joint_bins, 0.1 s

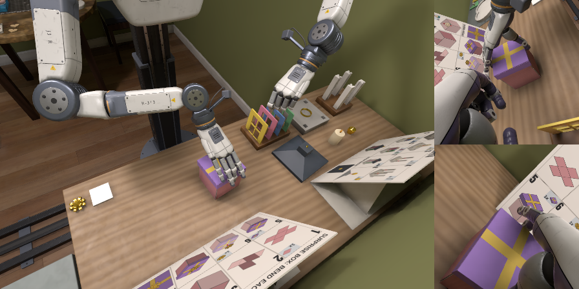R joints 37 23 -71 102 8 -74 63, 505 -16 107, 5 0 -100, 98 17 4, 96, tips 15 0 124, 26 138 104, 4 122 123, -16 137 106, -34 114 95. L joints 115 50 -148 109 -39 22 115, 471 206 220, 0 0 -100, -26 97 0, 15, tips 17 -25 106, 17 -68 108, 6 -44 74, -10 -40 66, -22 -39 60. Torso joints 843. Camera 796 -249 687, -48 36 -80, 50 86 8

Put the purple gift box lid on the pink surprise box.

128 128 129 127 130 128 128 255 128 128 128 128 128 128 128 128 128 128 128 128 128 128 128 128 128 128 128 128 128 128 42 128 128 128 128 128 128 128 128 128 128 128 128 128 128 128 128
